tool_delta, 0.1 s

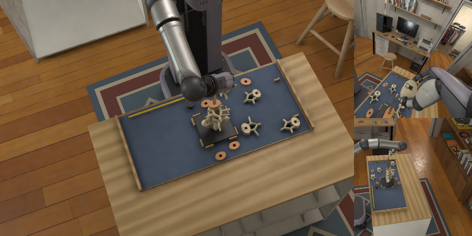R 36 1290 739, -10 89 44, 98 0 22, 25, tips 12 14 104, 12 65 105, 6 38 53, -9 37 47. Base. Camera 2475, -7 90 43, 100 7 0

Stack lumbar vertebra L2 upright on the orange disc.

R506496503500498500485t501521495i503479495m500500500r500500500 B500500500
